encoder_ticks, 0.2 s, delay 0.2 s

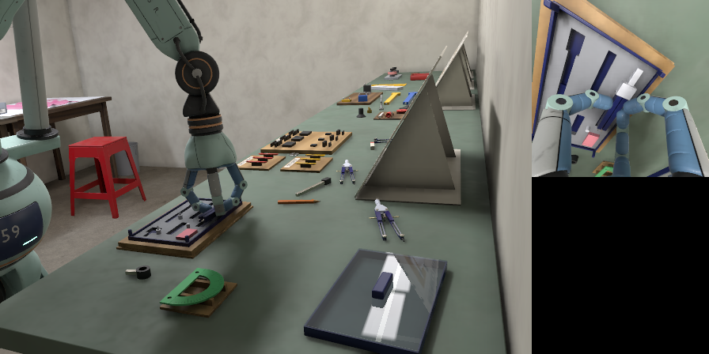R joints -22 33 112 -15 25 29, 420 165 15, 7 -3 -100, 99 11 6, 12, tips 0 -20 132, 10 8 129, -5 7 131. Torso joints 255. Base. Camera 899 -492 316, -48 83 -28, 88 48 -7
1801,2422,3318,1879,2333,2373,12,0,-20,132,10,8,129,-5,7,131,255,0,0,2048

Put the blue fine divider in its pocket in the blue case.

1800,2416,3318,1881,2338,2372,31,0,-26,132,18,11,131,-20,13,132,255,0,0,2048
